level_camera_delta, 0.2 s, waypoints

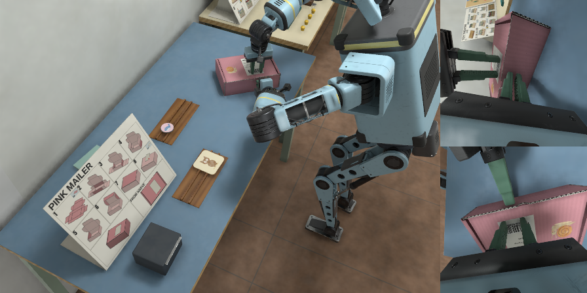R 156 1149 1388, -1 100 5, -97 0 -23, 28. L 166 1182 1339, -22 35 91, 8 94 -34, 6. Base. Camera 2041, 0 77 64, 100 0 0

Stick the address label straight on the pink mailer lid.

R500483503500500500509 L501496490500500499512 B500500500
